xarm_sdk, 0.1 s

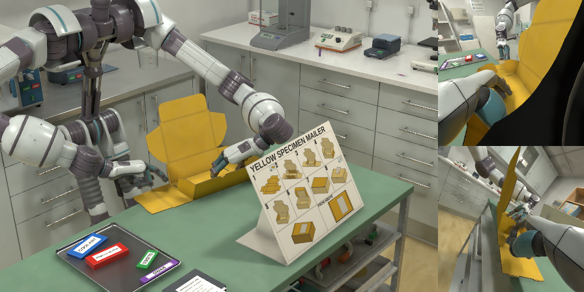R 525 -216 899, 18 34 -92, 44 81 38, 0, tips 45 96 117, 40 135 150, 7 50 80. L 640 65 906, -47 5 -88, 24 97 -7, 82, tips 24 -8 154, 30 -110 155, 7 -110 154. Base. Camera 1962 -1328 1905, -63 65 -42, 72 69 -2
right.set_servo_cartesian([524.9, -215.7, 898.7, 157.4, 0.2, 151.8])
right.set_gripper_position(0)
right.move_thumb(44.6, 95.7, 117.2)
right.move_index(39.7, 134.9, 149.8)
right.move_middle(7.3, 49.7, 80.5)
left.set_servo_cartesian([639.7, 65.0, 906.0, -175.5, -27.7, 164.0])
left.set_gripper_position(587)
left.move_thumb(24.2, -7.6, 153.8)
left.move_index(30.2, -110.1, 154.8)
left.move_middle(6.6, -110.1, 153.6)
base.move(0.0, 0.0, 0.0)

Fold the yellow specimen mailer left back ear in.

right.set_servo_cartesian([535.7, -196.2, 902.5, 158.8, -0.1, 153.4])
right.move_thumb(44.7, 95.6, 117.5)
right.move_index(39.7, 136.3, 149.5)
right.move_middle(7.3, 49.4, 80.5)
left.set_servo_cartesian([638.2, 65.8, 899.2, -175.4, -28.0, 164.0])
left.set_gripper_position(593)
left.move_thumb(21.8, -6.4, 153.8)
left.move_index(30.1, -109.6, 154.8)
left.move_middle(5.9, -109.8, 154.6)
base.move(-0.1, -0.2, 0.0)
